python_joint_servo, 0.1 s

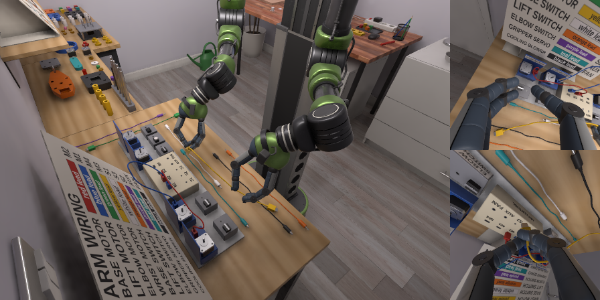R joints -48 -9 96 -53 -63 -68, 443 42 925, 42 32 -85, -76 63 -14, 0, tips 0 -7 142, 12 -4 143, -12 13 147. L joints 39 -13 112 61 -90 62, 464 339 1017, 59 -2 -81, 25 -94 21, 19, tips 0 18 145, 12 -18 146, -12 -17 146. Torso joints 795. Base. Camera 722 606 1502, -43 -57 -70, -81 59 2
right.servo_j([-0.832, -0.155, 1.675, -0.921, -1.100, -1.194])
right.gripper.move(0.000)
right.move_thumb(0.000, -0.007, 0.142)
right.move_index(0.012, -0.004, 0.143)
right.move_middle(-0.012, 0.013, 0.147)
left.servo_j([0.679, -0.219, 1.957, 1.056, -1.562, 1.079])
left.gripper.move(0.019)
left.move_thumb(0.000, 0.018, 0.145)
left.move_index(0.012, -0.018, 0.146)
left.move_middle(-0.012, -0.017, 0.146)
torso.move(0.795)
base.move(0.000, 0.000, 0.000)

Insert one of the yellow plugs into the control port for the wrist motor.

right.servo_j([-0.724, -0.115, 1.561, -0.998, -0.951, -0.873])
right.move_thumb(0.000, 0.012, 0.131)
right.move_index(0.012, -0.016, 0.136)
right.move_middle(-0.012, -0.009, 0.136)
left.move_thumb(0.000, 0.019, 0.146)
left.move_index(0.012, -0.018, 0.147)
